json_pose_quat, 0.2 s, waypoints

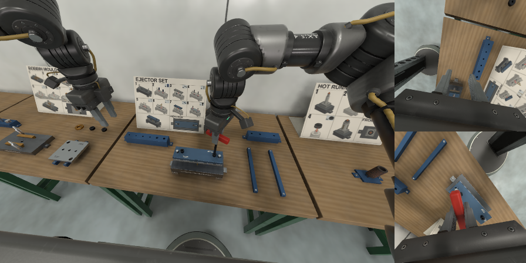R 446 -36 225, 1 0 -100, -85 53 -1, 18. L 453 345 284, 0 0 -100, 100 -6 0, 40. Base. Camera 131 7 580, 69 6 -72, 9 -100 0
{"right": {"position": [0.446, -0.036, 0.225], "rotation": [0.002, -0.486, 0.874, -0.002], "gripper": 0.018}, "left": {"position": [0.453, 0.345, 0.284], "rotation": [0.000, -0.727, -0.687, 0.002], "gripper": 0.040}, "base": [0.000, 0.000, 0.000]}

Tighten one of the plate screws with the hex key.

{"right": {"rotation": [0.003, -0.481, 0.876, -0.005], "gripper": 0.000}, "left": {"position": [0.453, 0.344, 0.284], "rotation": [0.000, -0.726, -0.687, 0.000]}, "base": [0.000, 0.000, -0.001]}
